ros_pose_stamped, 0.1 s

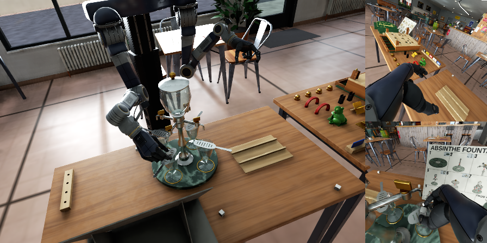R 604 -254 161, 14 58 -80, 97 -23 0, 16, tips 15 25 124, 15 69 126, 6 43 73, -10 41 65, -21 39 59. L 431 325 313, 67 -46 -58, -57 -82 0, 85, tips 15 4 124, 24 -96 126, 7 -96 125, -10 -40 66, -21 -39 59. Base. Camera 1172 -470 765, -70 37 -61, 53 84 -10
right_pose: {position: {x: 0.6037, y: -0.2541, z: 0.1608}, orientation: {x: -0.745, y: -0.588, z: -0.250, w: 0.194}}
right_gripper: {position: 0.0156}
right_thumb: {thumb_x: 0.0150, thumb_y: 0.0252, thumb_z: 0.1245}
right_index: {index_x: 0.0148, index_y: 0.0688, index_z: 0.1259}
right_middle: {middle_x: 0.0065, middle_y: 0.0427, middle_z: 0.0729}
right_ring: {ring_x: -0.0096, ring_y: 0.0409, ring_z: 0.0654}
right_little: {little_x: -0.0212, little_y: 0.0385, little_z: 0.0590}
left_pose: {position: {x: 0.4312, y: 0.3247, z: 0.3131}, orientation: {x: 0.847, y: -0.267, z: 0.440, w: 0.136}}
left_gripper: {position: 0.0848}
left_thumb: {thumb_x: 0.0152, thumb_y: 0.0035, thumb_z: 0.1243}
left_index: {index_x: 0.0239, index_y: -0.0963, index_z: 0.1256}
left_middle: {middle_x: 0.0066, middle_y: -0.0963, middle_z: 0.1250}
left_ring: {ring_x: -0.0097, ring_y: -0.0399, ring_z: 0.0662}
left_little: {little_x: -0.0212, little_y: -0.0388, little_z: 0.0592}
base: {forward: 0.0000, left: 0.0000, turn_left: 0.000}

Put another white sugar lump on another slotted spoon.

right_pose: {position: {x: 0.6032, y: -0.2555, z: 0.1631}, orientation: {x: -0.745, y: -0.588, z: -0.250, w: 0.194}}
right_gripper: {position: 0.0153}
right_thumb: {thumb_x: 0.0151, thumb_y: 0.0247, thumb_z: 0.1244}
right_index: {index_x: 0.0147, index_y: 0.0684, index_z: 0.1258}
right_middle: {middle_x: 0.0065, middle_y: 0.0436, middle_z: 0.0746}
right_ring: {ring_x: -0.0096, ring_y: 0.0401, ring_z: 0.0654}
right_little: {little_x: -0.0211, little_y: 0.0386, little_z: 0.0591}
left_gripper: {position: 0.0844}
left_thumb: {thumb_x: 0.0151, thumb_y: 0.0029, thumb_z: 0.1243}
left_index: {index_x: 0.0238, index_y: -0.0965, index_z: 0.1256}
left_middle: {middle_x: 0.0065, middle_y: -0.0962, middle_z: 0.1252}
left_little: {little_x: -0.0210, little_y: -0.0389, little_z: 0.0585}
base: {forward: 0.0002, left: 0.0002, turn_left: 0.000}
